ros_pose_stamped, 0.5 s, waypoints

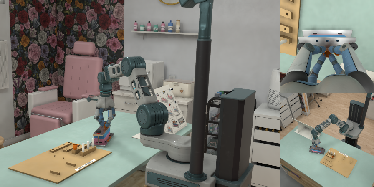R 624 -189 954, 0 0 -100, -40 -92 0, 17, tips 0 -19 156, 19 0 157, 0 18 156, -17 0 157. Base. Camera -502 1385 1522, 49 -85 -20, -86 -50 3
pose: {position: {x: 0.6236, y: -0.1890, z: 0.9540}, orientation: {x: 0.979, y: -0.203, z: 0.000, w: 0.001}}
gripper: {position: 0.0175}
thumb: {thumb_x: 0.0000, thumb_y: -0.0187, thumb_z: 0.1558}
index: {index_x: 0.0189, index_y: 0.0000, index_z: 0.1566}
middle: {middle_x: 0.0000, middle_y: 0.0178, middle_z: 0.1560}
ring: {ring_x: -0.0171, ring_y: 0.0000, ring_z: 0.1565}
base: {forward: 0.0000, left: 0.0000, turn_left: 0.000}

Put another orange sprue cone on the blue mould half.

pose: {position: {x: 0.6238, y: -0.1889, z: 0.9448}, orientation: {x: 0.979, y: -0.203, z: 0.001, w: 0.001}}
gripper: {position: 0.0007}
thumb: {thumb_x: 0.0000, thumb_y: -0.0117, thumb_z: 0.1527}
index: {index_x: 0.0050, index_y: -0.0010, index_z: 0.1500}
middle: {middle_x: 0.0000, middle_y: 0.0069, middle_z: 0.1510}
ring: {ring_x: -0.0043, ring_y: -0.0010, ring_z: 0.1501}
